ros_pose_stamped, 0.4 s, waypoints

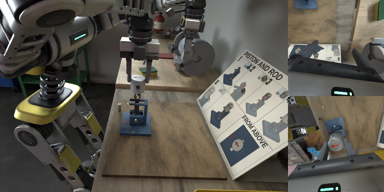R 338 -67 210, 0 0 -100, 98 21 0, 46. L 479 141 254, 0 0 -100, 0 100 0, 110. Base. Camera 446 -571 471, -14 83 -53, 98 21 7
right_pose: {position: {x: 0.3378, y: -0.0666, z: 0.2099}, orientation: {x: 0.629, y: 0.778, z: 0.001, w: 0.001}}
right_gripper: {position: 0.0458}
left_pose: {position: {x: 0.4790, y: 0.1412, z: 0.2536}, orientation: {x: 0.000, y: 1.000, z: 0.000, w: 0.000}}
left_gripper: {position: 0.1100}
base: {forward: 0.0000, left: 0.0000, turn_left: 0.000}

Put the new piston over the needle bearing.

right_pose: {position: {x: 0.3374, y: -0.0654, z: 0.1908}, orientation: {x: 0.629, y: 0.777, z: 0.001, w: 0.001}}
right_gripper: {position: 0.0358}
left_pose: {position: {x: 0.4790, y: 0.1413, z: 0.2536}, orientation: {x: 0.000, y: 1.000, z: 0.000, w: 0.000}}
base: {forward: -0.0003, left: 0.0000, turn_left: 0.000}
